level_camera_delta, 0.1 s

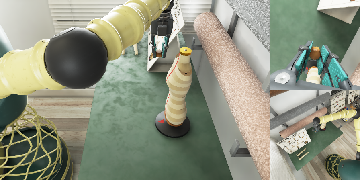R 101 489 796, 0 100 0, 100 0 1, 25. Base. Camera 698, 0 66 75, 100 -1 0

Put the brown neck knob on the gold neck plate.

R502450495500500500490 B500500500
